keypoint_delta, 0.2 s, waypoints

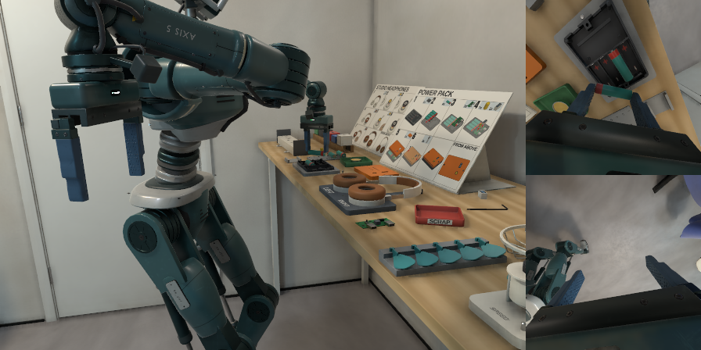R -202 124 515, 0 100 0, -27 0 -96, 110. L 184 282 1484, 0 100 0, -80 0 60, 64. Base. Camera 1200, -1 24 97, 100 4 0

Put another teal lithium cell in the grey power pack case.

R500500500 L497500493517501501485499495 B500500500
